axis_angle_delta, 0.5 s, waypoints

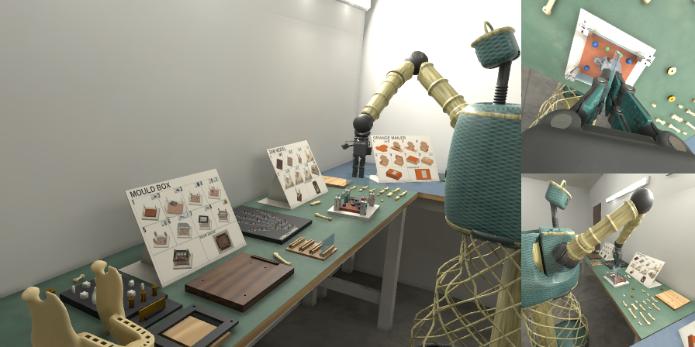R 566 -125 1041, 0 0 -100, 6 -100 0, 3. Base. Camera 244 1921 1487, 36 -91 -22, -93 -37 4

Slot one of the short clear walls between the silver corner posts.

position: -0.3 -7.0 -1.7; rotation: -0.02 0.03 -1.00 7.3; gripper: 0.0
base: 0.0 0.0 0.0
